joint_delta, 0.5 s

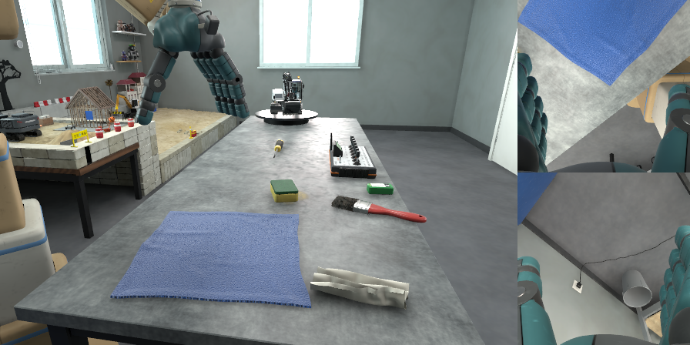R joints 51 13 52 15 -101 -83, 662 -241 267, 0 0 -100, 0 100 0, 156, tips 0 -96 181, 43 93 184, 14 93 184, -14 93 184, -43 93 184. L joints 2 49 116 53 -108 111, 372 420 277, 0 0 -100, 0 -100 0, 156, tips 0 97 180, 43 -93 183, 14 -93 183, -14 -93 183, -43 -93 183. Torso joints 646. Camera 1003 144 368, -78 54 -32, 57 82 0

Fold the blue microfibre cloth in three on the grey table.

R502500498499500500500 L514498426494539507482t500486500i500514500m500514500r500514500l500514500
